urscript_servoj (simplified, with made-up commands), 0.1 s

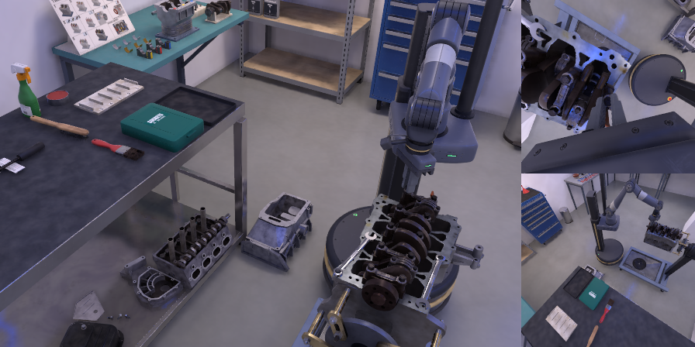R joints 13 41 67 0 72 -128, 575 -121 1021, 0 0 -100, -90 -43 0, 13. Torso joints 530. Base. Camera 1714 -376 1864, -80 -10 -60, -14 99 2
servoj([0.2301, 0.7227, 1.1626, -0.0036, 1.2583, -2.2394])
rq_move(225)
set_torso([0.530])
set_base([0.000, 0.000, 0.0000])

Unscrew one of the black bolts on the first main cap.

servoj([0.2352, 0.7192, 1.1594, 0.0078, 1.2633, -2.7103])
rq_move(255)
